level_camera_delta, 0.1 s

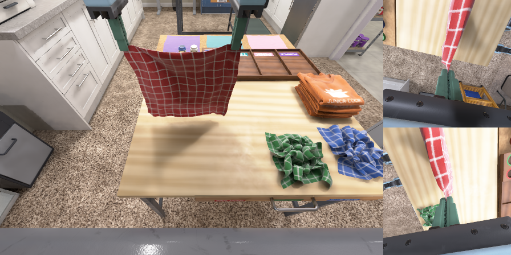R 112 183 407, 0 100 0, 0 0 100, 2. L -173 186 407, 0 100 0, 0 0 -100, 2. Base. Head 0 53. Camera 1272, 0 80 60, 100 0 0

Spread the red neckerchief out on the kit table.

R504496452499500500498 L500497454500500500498 B500500500
